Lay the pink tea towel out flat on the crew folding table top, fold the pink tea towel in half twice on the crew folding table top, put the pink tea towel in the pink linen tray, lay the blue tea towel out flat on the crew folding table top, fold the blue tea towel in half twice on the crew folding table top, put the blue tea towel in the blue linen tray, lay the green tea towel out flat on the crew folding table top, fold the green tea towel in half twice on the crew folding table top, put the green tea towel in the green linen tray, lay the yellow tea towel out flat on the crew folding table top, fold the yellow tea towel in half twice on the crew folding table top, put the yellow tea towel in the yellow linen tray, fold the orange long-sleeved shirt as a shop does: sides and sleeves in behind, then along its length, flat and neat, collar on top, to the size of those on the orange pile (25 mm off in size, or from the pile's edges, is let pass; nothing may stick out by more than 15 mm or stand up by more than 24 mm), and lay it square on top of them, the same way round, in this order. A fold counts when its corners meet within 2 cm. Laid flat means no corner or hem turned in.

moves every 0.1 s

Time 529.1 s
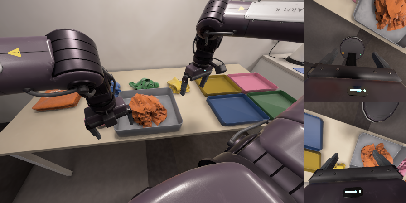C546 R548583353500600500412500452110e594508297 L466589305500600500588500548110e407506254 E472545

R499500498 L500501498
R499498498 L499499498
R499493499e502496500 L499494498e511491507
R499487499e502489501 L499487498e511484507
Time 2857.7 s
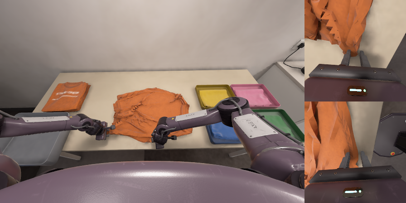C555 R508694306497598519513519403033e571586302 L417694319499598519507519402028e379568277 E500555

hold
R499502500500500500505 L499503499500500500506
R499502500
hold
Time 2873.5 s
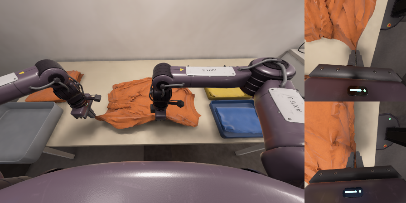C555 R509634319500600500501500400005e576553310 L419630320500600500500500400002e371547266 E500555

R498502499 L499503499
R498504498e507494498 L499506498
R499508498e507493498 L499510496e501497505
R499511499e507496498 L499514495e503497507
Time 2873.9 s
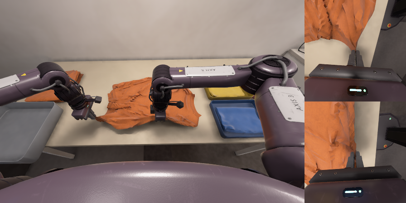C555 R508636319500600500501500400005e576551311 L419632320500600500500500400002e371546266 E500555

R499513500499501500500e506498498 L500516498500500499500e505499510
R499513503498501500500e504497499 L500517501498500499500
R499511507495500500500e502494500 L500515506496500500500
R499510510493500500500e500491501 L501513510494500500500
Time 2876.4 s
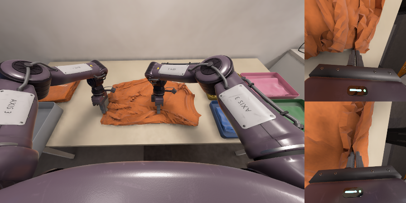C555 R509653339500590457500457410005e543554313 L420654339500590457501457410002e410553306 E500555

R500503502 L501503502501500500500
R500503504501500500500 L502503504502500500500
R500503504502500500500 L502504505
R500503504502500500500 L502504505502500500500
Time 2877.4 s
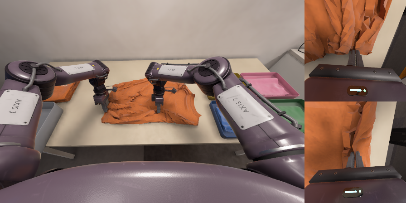C555 R509655341501591460500460409005e542554313 L422656343500591460501460409002e412554307 E500555

hold
L500500498
hold
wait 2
R499501500500500500521 L499501499500500500520
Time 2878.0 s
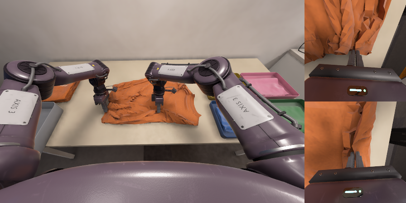C555 R509655341501591460500460409005e542554313 L422655343500591460501460409002e412554307 E500555

hold
hold
L499501499
hold
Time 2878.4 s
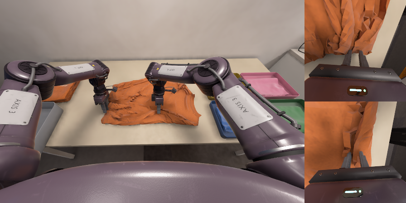C555 R509655341500591459500459409025e542555313 L422655343500591460501460409022e412554307 E500555

hold
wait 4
R499496501 L499496501
R499490503 L500491503
R500481507 L500483506
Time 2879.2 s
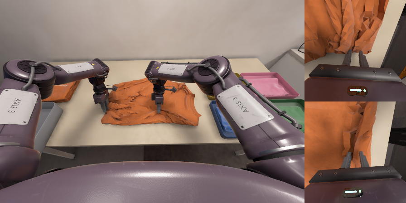C555 R509653342501591459500459409026e542553313 L422653344500591460501460409022e412553308 E500555

R502475510501500500500 L499477508501500499500e509480504
R510475507503499500500 L499476506503500500500e501475500
R518479501504498501500 L499481501505500500500
R526485494506498501500 L499488495506500500500
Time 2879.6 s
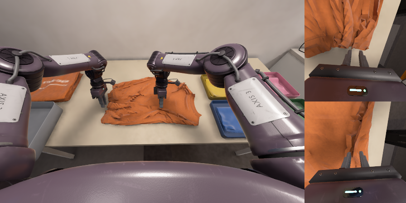C555 R514642345500593463502463407026e549545313 L422643346500593463501463407022e409543306 E500555

R532489490508498500500e559478496 L499491492507500500500
R535492487508498500500e559480491 L500493490508500500500
R535492486508498501500 L500493491509500500500
R535493486508498501500 L500494491509500500500
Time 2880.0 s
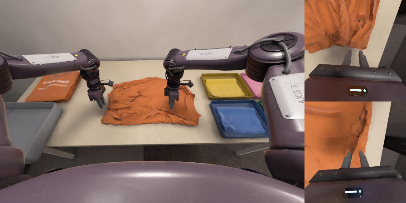C555 R529638341501597475505475403026e573537310 L422640343500597475501475403022e397539299 E500555

R534492487508498500500 L501494491509500499500
R533493487508498500500 L500494491508500499500
R530495488507498500500 L499494492507500500500
R522497492505498500500 L500496494505500500500
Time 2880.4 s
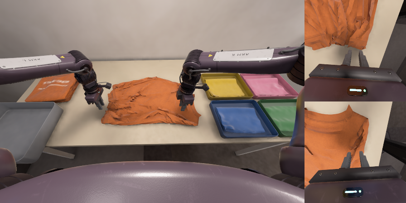C555 R544635336500599487508487401026e592534302 L423637340500599487500487401022e388537290 E500555

R514498495503499500500 L500498497504500500500e496502496
Re511496491 L499500499
hold
hold
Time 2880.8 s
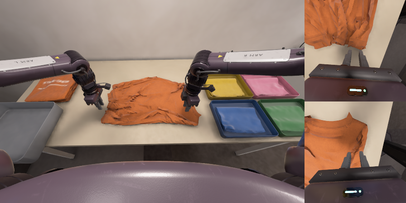C555 R547634335500599490509490401026e595532299 L423636339500600490501490400022e385537288 E500555

hold
R496501498501500500500 L501501498500501499500
R491502498501502500500 L503503497501503499500
R480503497502504500500 L506505496502506500500
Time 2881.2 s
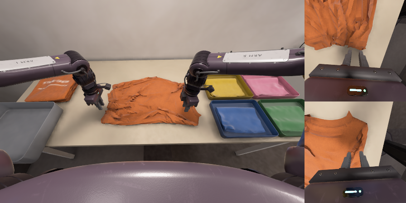C555 R546634335500600490507490401026e595532299 L424636339501600491498491400022e385537288 E500555

R471504497503506499500 L509507495502509500505
R466504497503508499500 L511508495503511499500
R464504497503508500500 L512509495503512499503
R464503497503508500500 L512509494503512499500
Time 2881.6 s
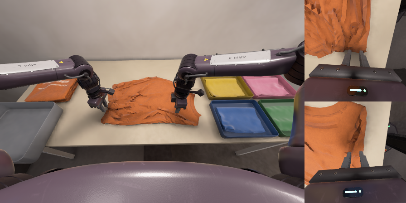C555 R532636333500600495497495400026e588535304 L429639337500600495483495402027e385538288 E500555

R465504496503508499500e483502509 L513508493504512499500
R464504496503509499500e481502509 L511507493504511499500
R463505496503509500500e481505508 L509506494503510500500
R463507498502509500500 L506505496502507500500
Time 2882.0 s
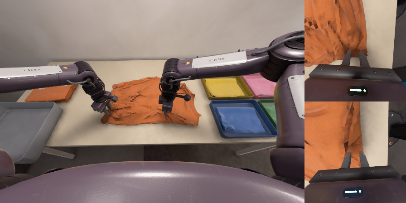C555 R517637332500600499483499401026e576536309 L434642334500600500466500406025e385539289 E500555

R463508500501509500500 L504502498501504499500
R463509500501510500500 L501501499
R463509500501510500500
R466509499500509500500
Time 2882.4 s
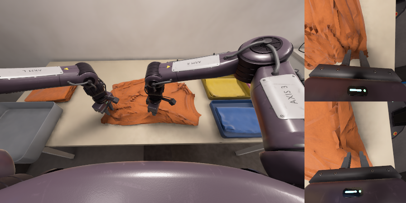C555 R501641332501600500469500405026e562541313 L436642334501600500463501407025e386539288 E500555

R469507499500509500500
R478504499501507500500
R488503499e498499500
R495502500500501501500
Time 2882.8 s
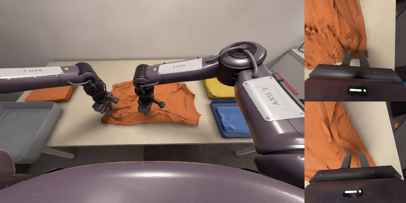C555 R492643332501600500460501408026e554544314 L436642334501600500463501407025e386539288 E500555

R498501499
hold
hold
R499501500500498499500 L499502499
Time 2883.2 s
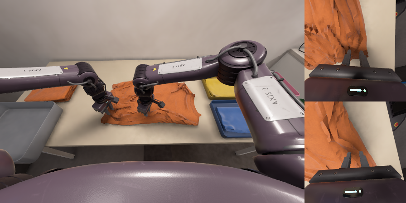C555 R491643332500600500460500409026e554544314 L436642334501600500463501407025e386539288 E500555

R499502500500495499500 L500503498
R498503499500491500500 L501504498
R498504498500487500503 L501505498
R498505498500484500500 L502506497
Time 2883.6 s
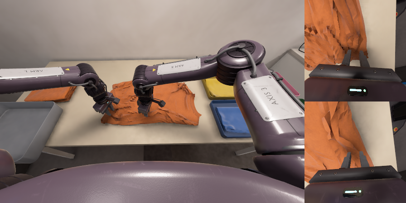C555 R491643332500600500472500404026e553543314 L437643333501600500463501407025e386539289 E500555

R498505498500483500500 L502506497500500500503
R498505498500483500500 L502506497
R497505498500483500495 L502506497
R497504498500483500500e503493500 L502506497
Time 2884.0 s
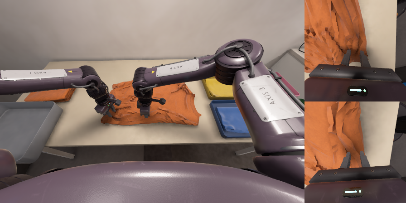C555 R490645331500600500497500400029e551543314 L438645332500600500463500407028e387540290 E500555

R497504498501483500494 L502506498500500500495
R496505498501483500504 L501506498
R497506497500483500500 L502507497500500500494
R497504499500484500500 L502505497
